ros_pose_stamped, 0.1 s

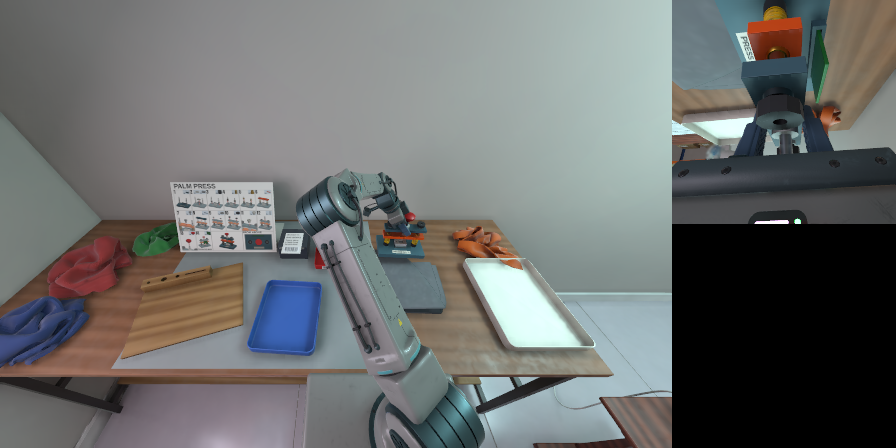R 621 -110 978, -2 -57 -82, 100 -3 -1, 36. Base. Head 0 42. Camera 10 150 1554, 74 0 -67, 0 -100 0
pose: {position: {x: 0.6213, y: -0.1104, z: 0.9779}, orientation: {x: 0.685, y: 0.665, z: -0.216, w: 0.205}}
gripper: {position: 0.0358}
base: {forward: 0.0000, left: 0.0000, turn_left: 0.000}
head: {pan: 0.002, tilt: 0.734}

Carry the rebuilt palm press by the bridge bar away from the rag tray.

pose: {position: {x: 0.6424, y: -0.1302, z: 0.9879}, orientation: {x: 0.684, y: 0.664, z: -0.216, w: 0.211}}
gripper: {position: 0.0004}
